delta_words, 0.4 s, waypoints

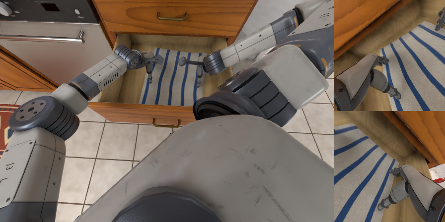R 158 477 386, 4 100 3, 16 -4 99, 96, tips 15 -12 123, 21 105 124, 4 106 125, -13 107 122, -28 103 103. L -70 477 408, 14 99 3, -16 5 -99, 96, tips 15 12 123, 21 -106 124, 4 -106 125, -13 -107 122, -28 -104 102. Camera 1052, 0 93 38, 100 0 0

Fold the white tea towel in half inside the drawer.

R left 3 down 27 near 9 tipaway 0t500500500i500501500m500500500r500500500l500501500 L left 1 down 28 away 10 tipaway 0
